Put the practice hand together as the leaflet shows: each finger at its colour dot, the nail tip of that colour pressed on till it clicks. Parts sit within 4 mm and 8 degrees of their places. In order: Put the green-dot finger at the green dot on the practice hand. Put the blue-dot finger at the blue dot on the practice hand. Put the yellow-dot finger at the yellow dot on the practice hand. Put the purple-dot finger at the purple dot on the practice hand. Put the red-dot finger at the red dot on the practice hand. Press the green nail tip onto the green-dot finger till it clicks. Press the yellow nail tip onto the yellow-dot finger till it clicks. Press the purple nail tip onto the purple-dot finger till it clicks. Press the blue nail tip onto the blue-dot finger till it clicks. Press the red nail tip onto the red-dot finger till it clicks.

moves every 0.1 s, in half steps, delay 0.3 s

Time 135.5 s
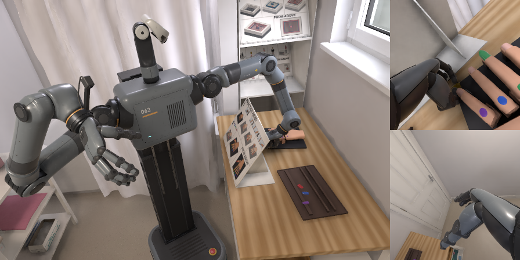C534 R458594369579560515502521402096t517487622i529606623m506607625r482607621e361628393 L583735537500600500599500487002t517468607i525443609m506456570r487459562e570609532

hold
L501502492
L499502483
L499502478
L501502479
L500502481
L498502482
L497502484t500498500i500501500
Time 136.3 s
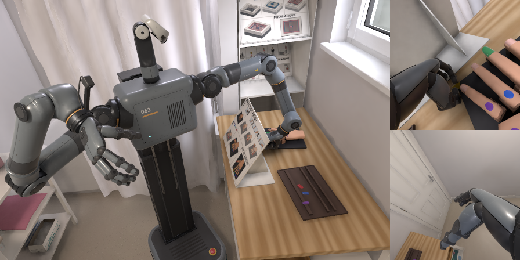C534 R458594369579560515502521402096t517487622i529606623m506607625r482607621e361628393 L583735534500600500599500487002t517468607i525444609m506456570r487459562e571609532

L498504487
L499508489t500496501i500503501m500500505r500501505
L501508490t500495501i500503501
L499506489i500503501
L499504491t500495500r500500501
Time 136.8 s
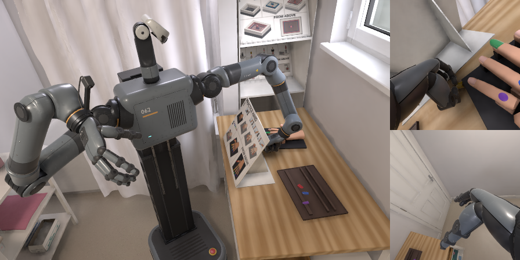C534 R458594369579560515502521402096t517487622i529606623m506607625r482607621e361628393 L583736530500600500599500487000t517466607i525446608m506456570r487459562e571610531

L499502496t500500499
Lt500498498i500503498m500500498r500500498
Lm500500497r500500497
Lm500500497r500500497
Lm500500497r500500498
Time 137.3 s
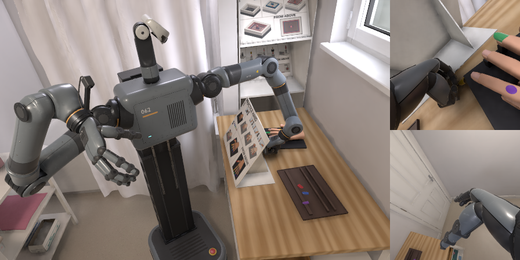C534 R458594369579560515502521402096t517487622i529606623m506607625r482607621e361628393 L583737527500600500599500487000t517461608i524449610m506456575r487460567e571612530

Lr500499498
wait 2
L499500496
L499500491
L499500489
L499500491
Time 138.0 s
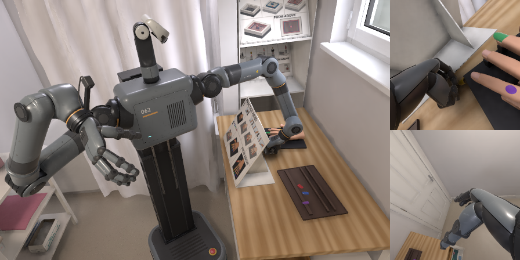C534 R458594369579560515502521402096t517487622i529606623m506607625r482607621e361628393 L583737527500600500599500487000t517461607i524450609m506456570r487459562e571612530

L499500491
L499500491
hold
hold
hold
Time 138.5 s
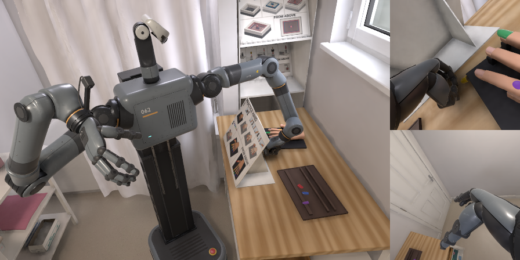C534 R458594369579560515502521402096t517487622i529606623m506607625r482607621e361628393 L583737525500600500599500487000t517461607i524450609m506456570r487459562e572612530

L500500500
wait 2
L500482500
L500468500500502500500
L501470509500506500500
L502480518500508500500
L507490523500512500500
